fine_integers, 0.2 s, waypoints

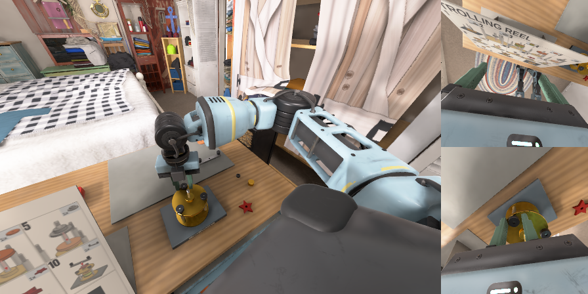R 483 -139 107, 1 0 -100, -47 -88 -1, 30. L 436 283 338, 0 0 -100, 0 -100 0, 110. Base. Head -38 39. Camera 182 -53 501, 61 -48 -63, -62 -79 0
48310,-13916,10714,-30433,7595,-163,3040,43625,28274,33786,31393,24,9,11000,0,0,0,-6633,6809

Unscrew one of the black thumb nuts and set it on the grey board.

48328,-13918,10689,-27811,14485,-53,3040,43632,28264,33794,31394,24,12,11000,-20,-14,-1,-6627,6809
